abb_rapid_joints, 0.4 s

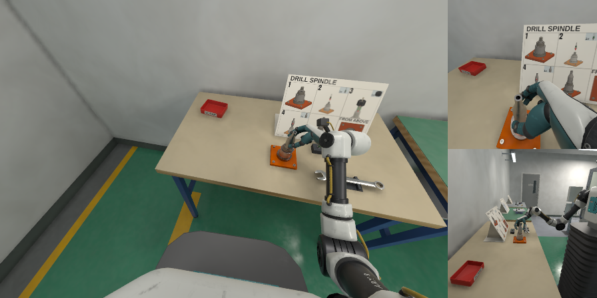R joints 22 17 104 38 -77 31, 564 -212 122, 11 60 -79, 99 -17 0, 42, tips 15 18 124, 24 75 126, 6 75 126, -10 40 66, -21 39 59. Torso joints 391. Base. Camera 74 7 628, 62 9 -78, 14 -99 0
MoveAbsJ [21.7,16.6,104.0,38.0,-76.6,31.3], vmax, fine, tool0;
g_MoveTo 42.1;
Set_thumb [15.0,18.1,124.4];
Set_index [23.7,75.1,125.8];
Set_middle [5.9,75.2,125.6];
Set_ring [-9.9,40.2,66.3];
Set_little [-21.3,39.0,59.1];
Set_torso [391.1];
Set_base [0.0,0.0,0.0];

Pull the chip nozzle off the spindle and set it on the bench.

g_MoveTo 14.0;
Set_thumb [15.5,30.7,122.4];
Set_index [23.4,65.6,124.2];
Set_middle [5.9,66.9,124.0];
Set_ring [-9.9,40.2,65.3];
Set_little [-21.0,39.0,59.0];
Set_base [0.0,0.1,0.0];
